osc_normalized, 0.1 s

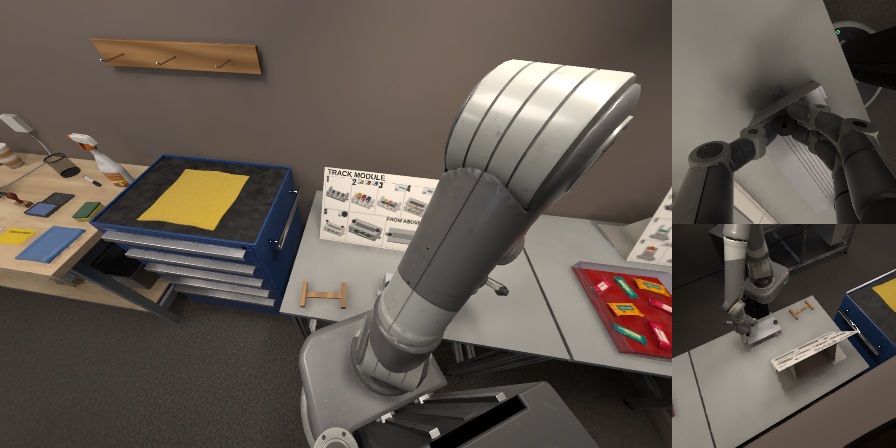R 163 -312 84, 0 1 -100, -45 89 1, 16, tips 0 -21 175, 30 13 175, 0 19 177, -30 95 176. Base. Camera 13 130 788, 59 -21 -78, -34 -94 0

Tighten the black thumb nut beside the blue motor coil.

[0.000, 0.000, 0.000, -0.005, 0.002, 0.005, 0.98, 0.000, -0.020, 0.013, 0.000, 0.009, 0.006, 0.000, 0.017, 0.013, 0.000, 0.000, 0.000, 0.000, 0.000, 0.000]
